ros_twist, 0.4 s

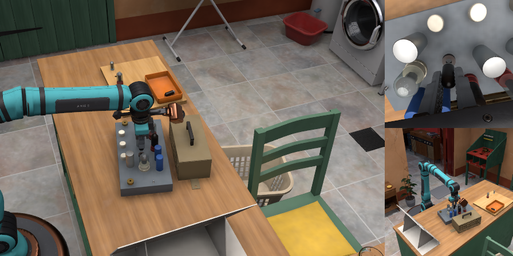R 616 -182 117, 0 0 -100, 45 89 0, 17. Base. Camera -6 -1228 1312, 47 57 -67, 80 -60 5

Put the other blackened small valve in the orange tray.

twist: {linear: {x: 0.002, y: 0.002, z: 0.009}, angular: {x: 0.00, y: 0.00, z: 0.00}}
gripper: {position: 0.009}
cmd_vel: {linear: {x: 0.000, y: 0.000}, angular: {z: 0.000}}
